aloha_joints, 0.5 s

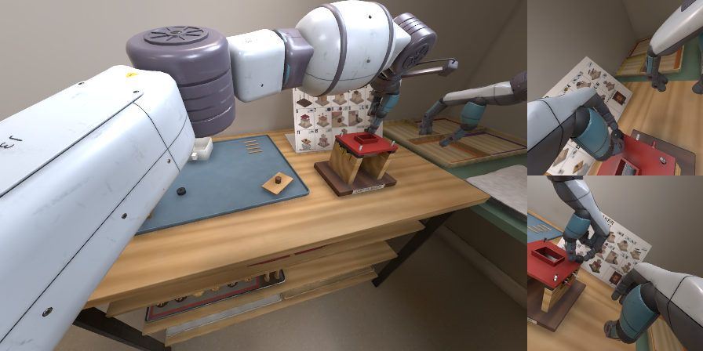R joints 138 89 -87 101 90 -61 7, 704 -590 166, 11 5 -99, 99 11 11, 45, tips 22 25 153, 29 90 155, 6 91 154. L joints 139 -14 -90 60 76 -67 46, 782 -431 168, 1 1 -100, -84 54 0, 9, tips 23 -37 153, 23 -78 155, 9 -55 79. Torso joints 284. Camera 262 -9 405, 78 -8 -62, -11 -99 0
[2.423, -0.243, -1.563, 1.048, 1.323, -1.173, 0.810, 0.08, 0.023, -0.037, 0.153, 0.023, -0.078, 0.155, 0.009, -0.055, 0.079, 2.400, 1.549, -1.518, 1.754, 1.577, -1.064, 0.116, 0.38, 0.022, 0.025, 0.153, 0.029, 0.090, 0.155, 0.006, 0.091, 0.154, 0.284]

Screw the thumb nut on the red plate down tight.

[2.358, -0.217, -1.473, 1.018, 1.424, -1.108, 0.409, 0.00, 0.021, -0.041, 0.152, 0.024, -0.071, 0.154, 0.009, -0.056, 0.080, 2.400, 1.549, -1.518, 1.754, 1.576, -1.064, 0.116, 0.38, 0.022, 0.024, 0.153, 0.029, 0.090, 0.155, 0.006, 0.091, 0.154, 0.285]
